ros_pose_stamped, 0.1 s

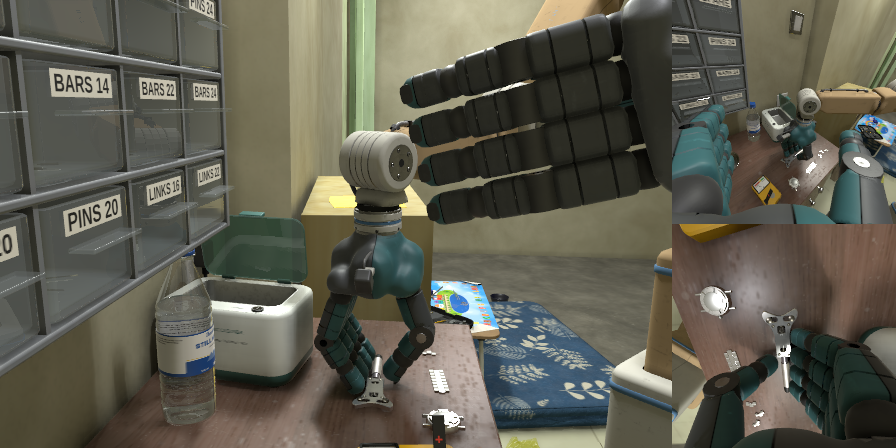R 571 -224 30, -2 -1 -100, 63 -78 -1, 16, tips 0 -22 180, 43 20 183, 14 20 183, -14 20 183, -43 20 183. L 639 14 342, 6 -97 -24, -99 -9 10, 156, tips 0 97 180, 43 -93 183, 14 -93 183, -14 -93 183, -43 -93 183. Camera 1038 292 361, -60 -77 -20, -79 61 0
right_pose: {position: {x: 0.5708, y: -0.2245, z: 0.0303}, orientation: {x: 0.942, y: 0.335, z: -0.009, w: 0.000}}
right_gripper: {position: 0.0162}
right_thumb: {thumb_x: 0.0000, thumb_y: -0.0223, thumb_z: 0.1801}
right_index: {index_x: 0.0427, index_y: 0.0196, index_z: 0.1831}
right_middle: {middle_x: 0.0142, middle_y: 0.0196, middle_z: 0.1831}
right_ring: {ring_x: -0.0142, ring_y: 0.0196, ring_z: 0.1831}
right_little: {little_x: -0.0427, little_y: 0.0196, little_z: 0.1831}
left_pose: {position: {x: 0.6393, y: 0.0141, z: 0.3422}, orientation: {x: 0.603, y: -0.508, z: 0.426, w: 0.444}}
left_gripper: {position: 0.1564}
left_thumb: {thumb_x: 0.0000, thumb_y: 0.0966, thumb_z: 0.1802}
left_index: {index_x: 0.0427, index_y: -0.0934, index_z: 0.1834}
left_middle: {middle_x: 0.0142, middle_y: -0.0934, middle_z: 0.1834}
left_ring: {ring_x: -0.0142, ring_y: -0.0934, ring_z: 0.1834}
left_little: {little_x: -0.0427, little_y: -0.0934, little_z: 0.1834}

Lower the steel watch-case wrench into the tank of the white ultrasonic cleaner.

right_pose: {position: {x: 0.5709, y: -0.2247, z: 0.0308}, orientation: {x: 0.942, y: 0.336, z: -0.009, w: 0.000}}
right_gripper: {position: 0.0082}
right_thumb: {thumb_x: 0.0000, thumb_y: -0.0173, thumb_z: 0.1802}
right_index: {index_x: 0.0427, index_y: 0.0156, index_z: 0.1831}
right_middle: {middle_x: 0.0142, middle_y: 0.0156, middle_z: 0.1831}
right_ring: {ring_x: -0.0142, ring_y: 0.0156, ring_z: 0.1831}
right_little: {little_x: -0.0427, little_y: 0.0156, little_z: 0.1831}
left_pose: {position: {x: 0.6391, y: 0.0141, z: 0.3424}, orientation: {x: 0.602, y: -0.508, z: 0.427, w: 0.443}}
